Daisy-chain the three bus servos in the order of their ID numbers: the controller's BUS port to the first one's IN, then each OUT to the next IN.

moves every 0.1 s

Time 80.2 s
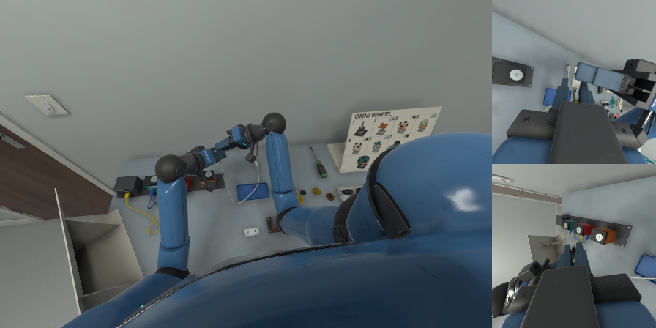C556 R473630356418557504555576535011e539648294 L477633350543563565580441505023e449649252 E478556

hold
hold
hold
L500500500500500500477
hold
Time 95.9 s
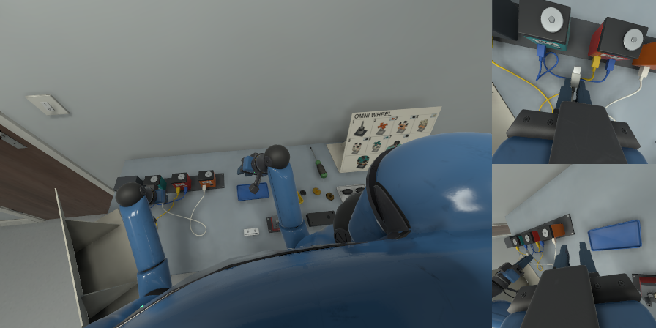C556 R496653344455585528589546504023e546652269 L410679324496595533599499513014e443652236 E478556

L465525507502501502500
L478522509
L488515508
L495508505
L499504503
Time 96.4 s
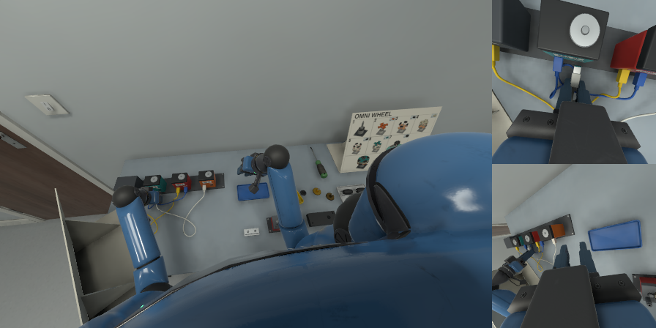C556 R496653344455585528589546504023e546652269 L401688327495594534599500512014e440651238 E478556

hold
hold
hold
L500500501
L500501503
L499502505
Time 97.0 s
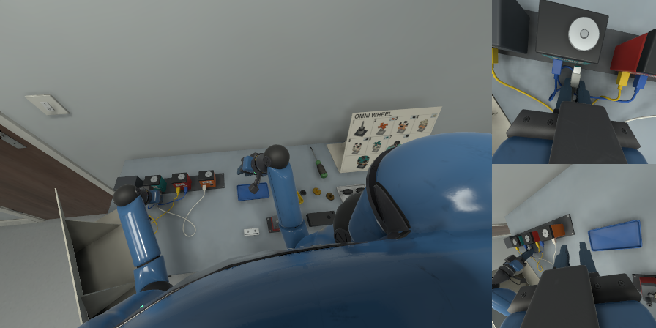C556 R496653344455585528589546504023e546652269 L401689328495594534599500512014e440651239 E478556

L499501505
L499500506
L499499506
L499500507
L499501508
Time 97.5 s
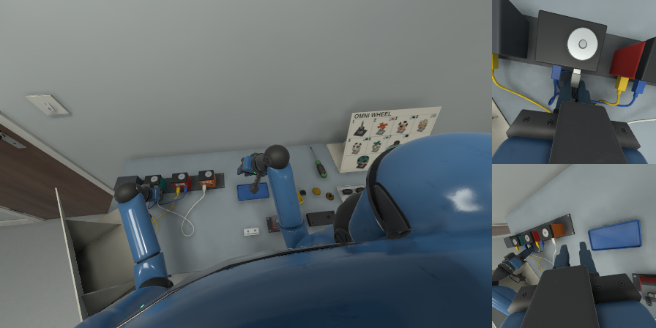C556 R496653344455585528589546504023e546652269 L401689331495594534599500512014e439651242 E478556

L499501508
L499501508
L499501510
L498501512
L498501514
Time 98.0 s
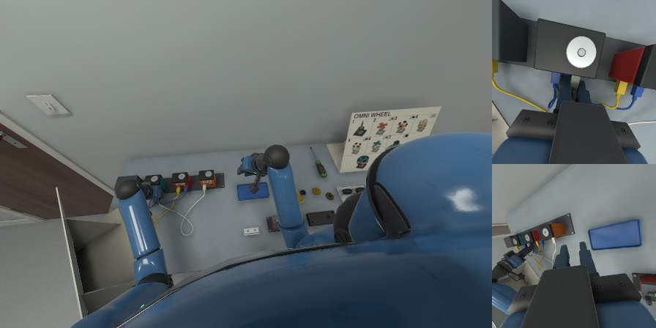C556 R496653344455585529589546504023e546653270 L400689334496595532599500512014e438650245 E478556

L498501514501500501500
hold
L498501510
L499501508
L499501505
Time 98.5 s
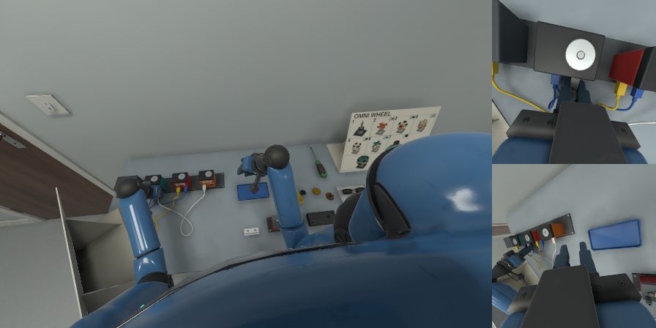C556 R496653344455585529589546504023e546652270 L401689333495595532599501512014e438650245 E478556

L500501504
hold
hold
L500500501500500500500
hold
hold
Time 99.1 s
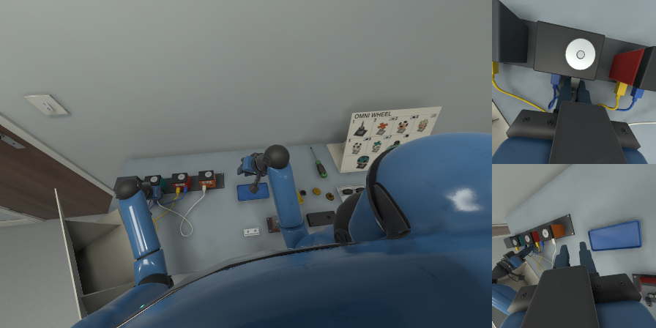C556 R496653344455585528589546504023e546652269 L401689332495595532599501512014e438650244 E478556

hold
hold
L500500500500500500500
hold
hold
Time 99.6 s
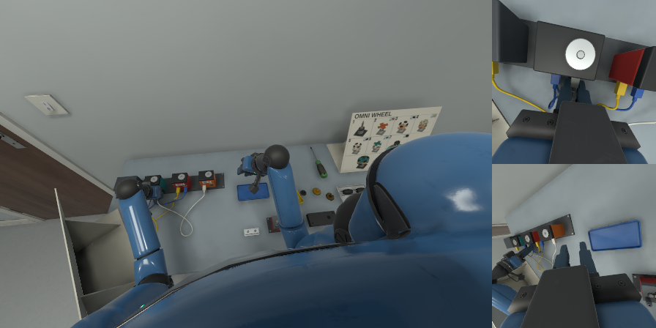C556 R496653344455585528589546504023e546652269 L401689332495595532599501512014e438650244 E478556

hold
L500500499500500500510
L500500499500500500509
hold
hold
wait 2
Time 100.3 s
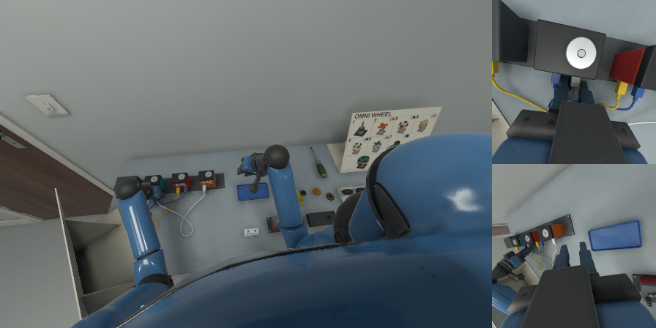C556 R496653344455585528589546504023e546652269 L401689332495595532599501512023e438650244 E478556

L500496501501500500500
L500486502502500500500
L498477497501500501500
L495472487500499502500
L490472478498496502500
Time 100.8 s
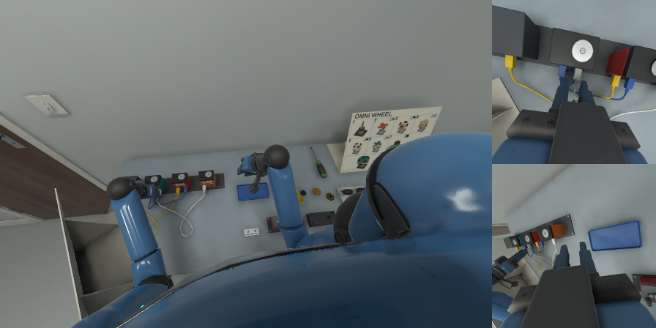C556 R496653344455585528589546504023e546652269 L399678329493594533599503514023e438650243 E478556

L481475474497492503500
L474480474497490504500
L473488477498490502500
L479493483499492501500
L490497492
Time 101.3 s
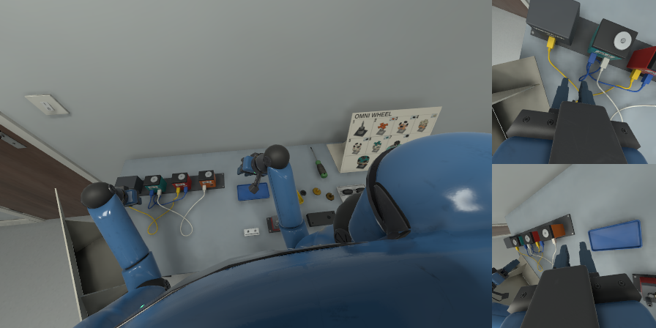C556 R496653344455585528589546504023e546652269 L388670317484595528595507529023e437650241 E478556

L497499498
hold
hold
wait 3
L501500501
hold
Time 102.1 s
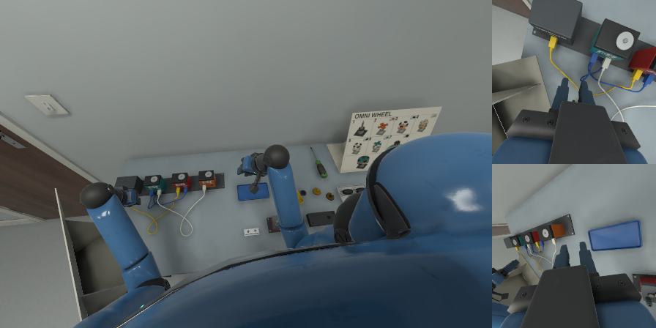C556 R496653344455585528589546504023e546652269 L387670317484595528595507529023e436650241 E478556

L500500500
hold
hold
B499498500
B495493500
B490488500
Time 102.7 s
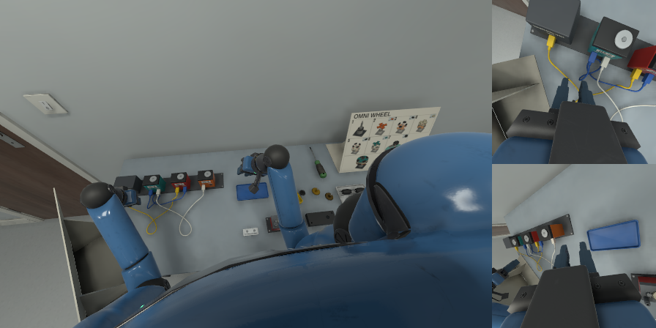C556 R497653344455585528589545504023e546652269 L388671317484595527595507529023e437650241 E478556

B486482500
B482477499
B478473499
B475470500
B473466500
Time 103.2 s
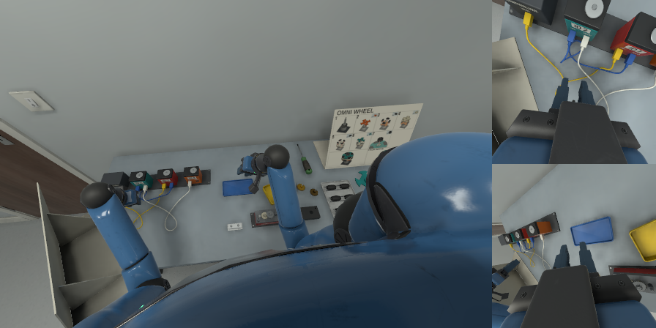C556 R496653344455585528589546504023e544652269 L387670317484595528595507529023e434650242 E478556

B471463500
B469461500
B468460500
B467459500
B467459500
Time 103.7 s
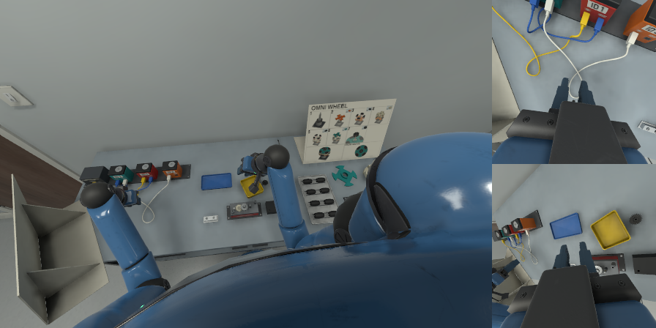C556 R496653344455585528589546504023e543652270 L387670317484595528595508529023e433650242 E478556

B468460500
B470462500
B471464500
B474467499
B477471499
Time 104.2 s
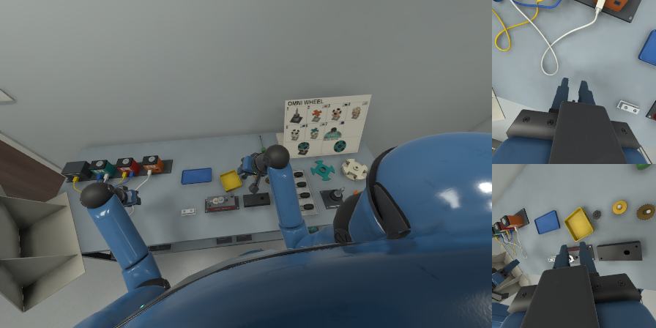C556 R496653344455585528589546504023e543652269 L387670317484595528595508529023e434650242 E478556

B480475500
B484480500
B488485500
B492491500
B496496500
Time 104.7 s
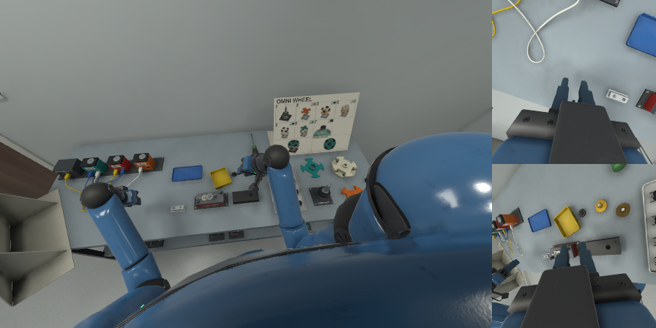C556 R496653344455585528589546504023e545652269 L387670317484595528595508529023e435650242 E478556

hold
hold
hold
hold
hold
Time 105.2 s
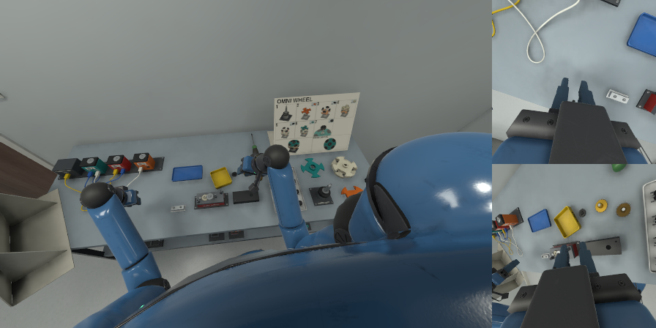C556 R496653344455585528589546504023e546652269 L387670317484595528595508529023e436650241 E478556

E505500
E526500
E558499
E591499
E612499
